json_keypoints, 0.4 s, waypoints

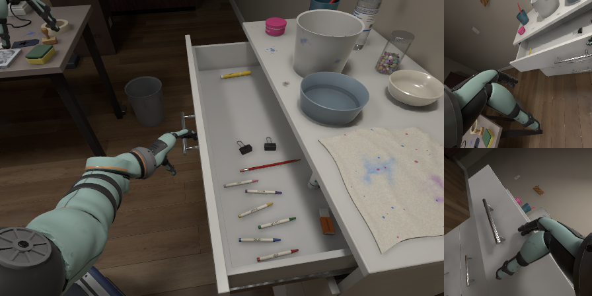R 534 -151 82, 53 -14 -84, 85 6 53, 81, tips 13 -10 103, 18 89 104, 4 88 106. L 452 150 327, 0 0 -100, -100 0 0, 81, tips 13 10 103, 18 -89 104, 3 -89 105. Camera 262 -476 557, 54 40 -74, 59 -81 -1
{"right": {"points": [470.5, -134.3, 182.0, 491.2, -154.3, 55.1, 576.6, -148.0, 108.0], "thumb": [12.7, -10.4, 103.3], "index": [17.8, 89.0, 104.3], "middle": [3.9, 88.2, 105.8]}, "left": {"points": [452.3, 149.8, 447.3, 401.7, 149.8, 327.4, 502.3, 149.9, 327.2], "thumb": [12.7, 10.3, 103.3], "index": [17.8, -89.0, 104.3], "middle": [3.4, -89.5, 105.3]}}

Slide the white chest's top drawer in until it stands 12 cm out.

{"right": {"points": [505.5, -169.4, 182.5, 525.8, -189.4, 55.5, 611.4, -183.6, 108.2], "thumb": [12.6, -10.3, 103.3], "middle": [0.6, 93.5, 104.7]}, "left": {"points": [452.5, 149.5, 447.2, 402.0, 149.5, 327.2, 502.6, 149.6, 327.1]}}
